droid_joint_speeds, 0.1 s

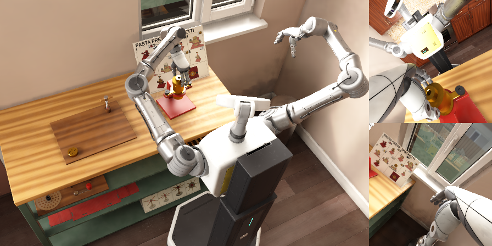R joints 42 147 -50 101 -31 55 155, 384 -545 347, 0 0 -100, 100 0 0, 104, tips 9 -10 133, 25 112 135, 7 113 135, -11 113 131. L joints 99 27 -60 72 137 -112 -91, 556 -29 210, -1 0 -100, 99 13 -1, 61, tips 12 -12 134, 26 -89 135, 6 -89 136, -11 -47 60. Torso joints 579. Base. Camera -575 711 1554, 51 -36 -78, -51 -86 6

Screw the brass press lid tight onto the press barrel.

[0.01, 0.00, -0.01, 0.00, 0.00, 0.00, -0.01, 0.00, 0.000, 0.000, 0.000, 0.000, 0.000, 0.000, 0.000, 0.000, 0.000, 0.000, 0.000, 0.000, 0.02, -0.02, 0.02, -0.01, 0.02, -0.01, 0.03, 0.40, 0.000, 0.000, 0.000, 0.000, 0.000, 0.000, 0.000, 0.000, 0.000, 0.000, 0.000, 0.000, 0.000, 0.000, 0.000, 0.00]
